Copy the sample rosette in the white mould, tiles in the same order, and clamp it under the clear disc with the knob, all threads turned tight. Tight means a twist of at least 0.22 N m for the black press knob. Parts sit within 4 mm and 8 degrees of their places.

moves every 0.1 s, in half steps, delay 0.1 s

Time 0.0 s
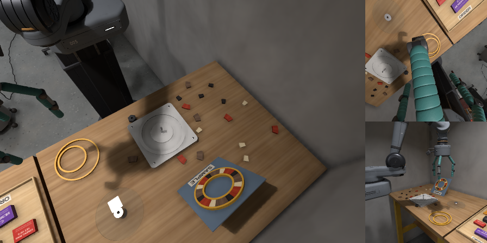C563 R411600291500600500418500443128e405503345

hold
B500505500
B500517500
B500533500
B500546500
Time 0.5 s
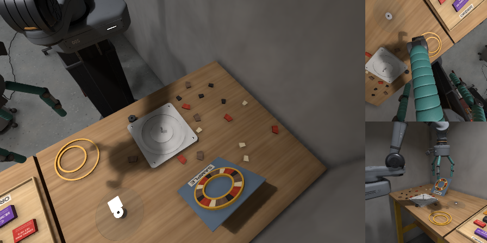C563 R416600294501600501418501443128e411503349

B500553500
B501552500
B501543500
B500530500
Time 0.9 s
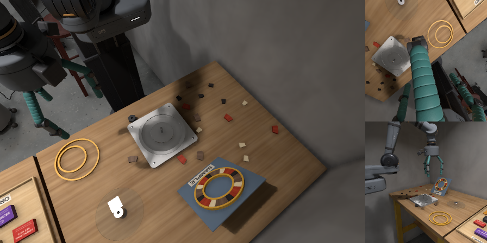C563 R436600308500600500418500443128e429503361

B500514500
hold
hold
hold
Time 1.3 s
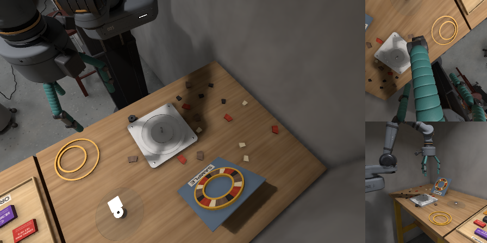C563 R437600309500600500418500443128e432503363

hold
hold
hold
hold
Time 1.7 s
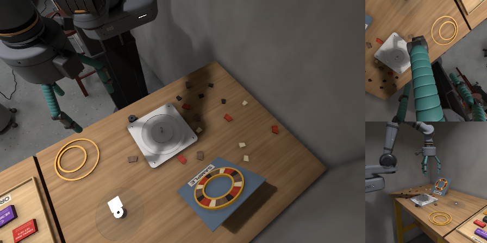C563 R438600310500600500418500443128e432503363

hold
hold
hold
R500504500
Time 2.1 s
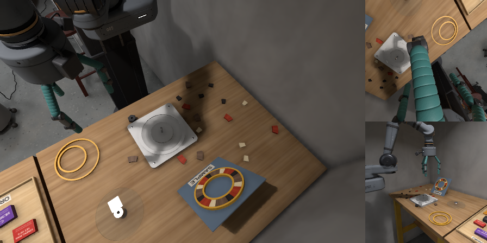C563 R438600310500600500418500443128e432503363

R500516500e500516500
R500528500e499532502
R500538500e499540502
R500548500e501542498
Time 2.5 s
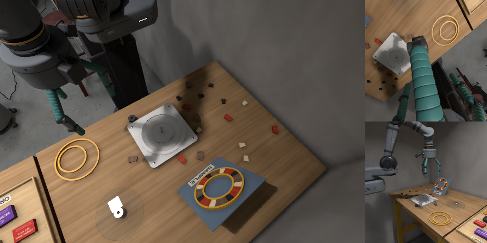C563 R438606310500600500418500443128e432508363

R500556500e501544494
R501548498e501542498
R500540500e500542500
R500538500e499540502
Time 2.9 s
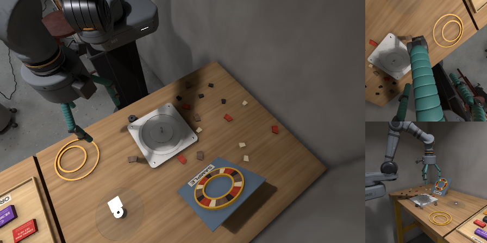C563 R438617310500600500418500443128e432518363

R500542500e500540500
R500538500e500540500
R500538500e499540502
R500538500e499540502
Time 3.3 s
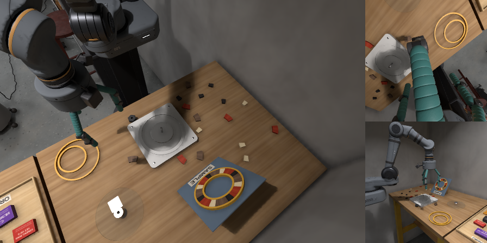C563 R438625310500600500418500443128e432526363

R500540500e500540500
R500540500e500540500
R500542500e500540500
R500540500e500540500
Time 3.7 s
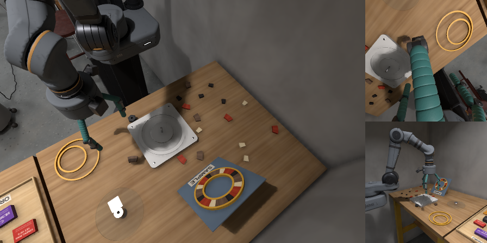C563 R438634310500600500418500443128e432535363

R500534500e501540503
R500524500e499538506
R500514500e500524504
hold
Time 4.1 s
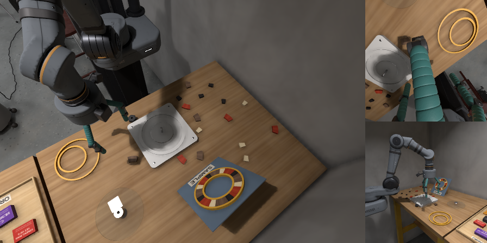C563 R438640310500600500418500443128e432543364

hold
hold
hold
R498500499
R488500496
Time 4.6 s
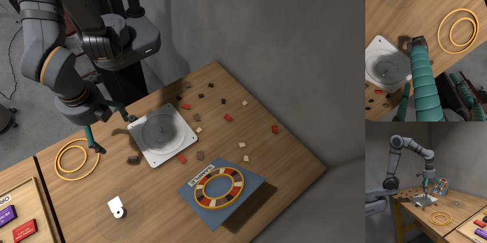C563 R438640310500600500418500443128e432543363

R475500492500500500460
R458502485500500500460
R441502479500500500460
R426506473500500500460
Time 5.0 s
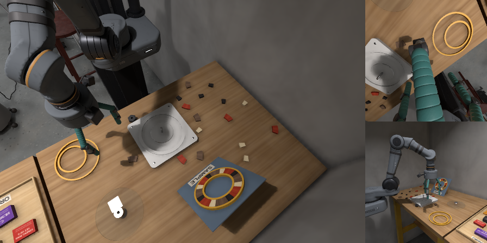C563 R429640306500600500418500443113e428543361

R416510470500500500460
R411518467500500500460
R413528468497500501460
R422544473497500501460
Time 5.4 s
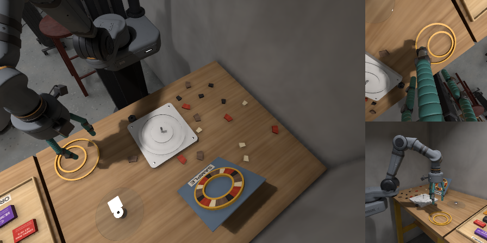C563 R410644300500600501418501442077e418546353

R437554478
R455560483
R472560490
R487554495
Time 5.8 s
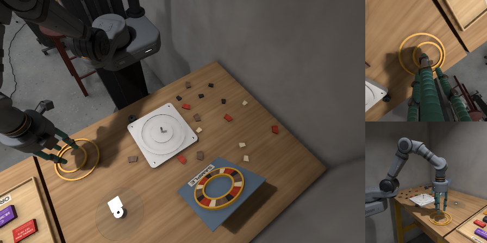C563 R400657296501600501418501442046e411551344

R495542497
R499530497
R500520500
hold
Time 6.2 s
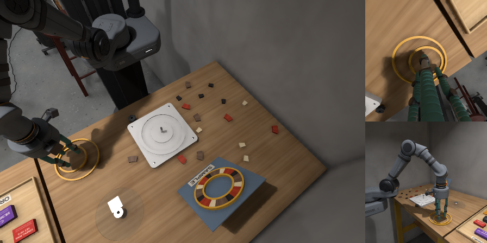C563 R399664295500600500418500442046e410554340

R502502501
hold
hold
R499508497
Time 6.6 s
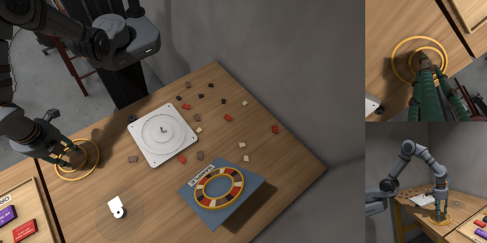C563 R399664295500600500418500442046e410553340

R497518496
R499518497
R500514500
R500508500
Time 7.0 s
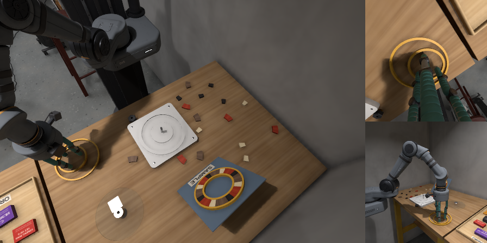C563 R399668295500600500418500442046e409555338

R500502500500500500524
R500500500
hold
hold
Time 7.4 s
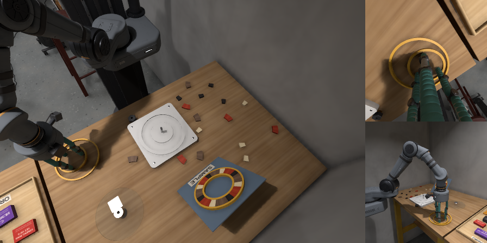C563 R399668295500600500418500443059e409555338

hold
hold
hold
hold
R501484498
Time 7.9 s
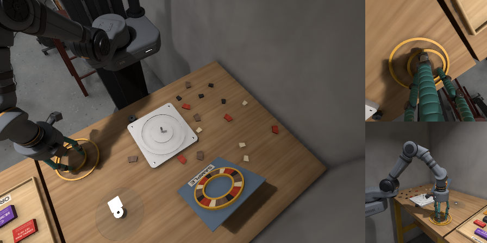C563 R399668295500600500418500443068e409555338

R503466499
R515448506
R530438511498500499500
R560440520497500501500
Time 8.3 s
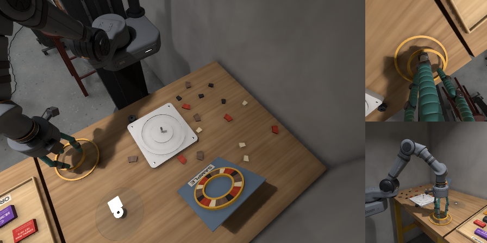C563 R402658296500600499418500443068e412551345

R585452528497500501500
R601470535496500498500
R605488537496500498500
R605498537498500499500
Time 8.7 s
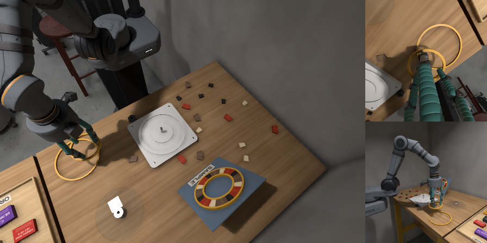C563 R422651303500600495418498443068e424545356

R608500536498500499500
R606500535496500500500
R605498537496500500500
R604498538496500498500
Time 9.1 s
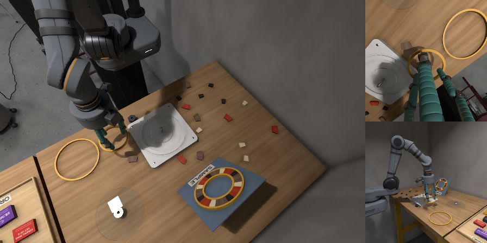C563 R445650311500600492418495443068e437543364

R602500537496500498500
R601500535496500498500
R600502534496498498500
R591512529496498498500
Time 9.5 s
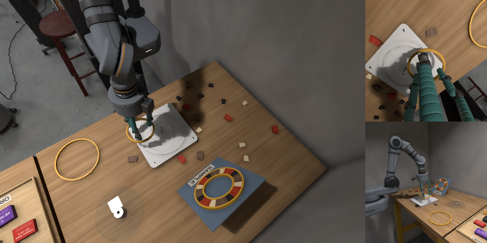C563 R468651319501599488418494443068e448542371

R576524524
R551534515498500499500
R529540509
R512534504499500497500
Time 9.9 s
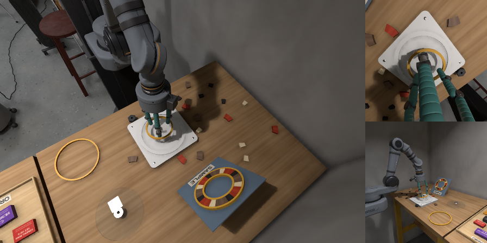C563 R480658323500599487418493443068e457544369

R502522501
R499510502
R500502500498500499500
hold
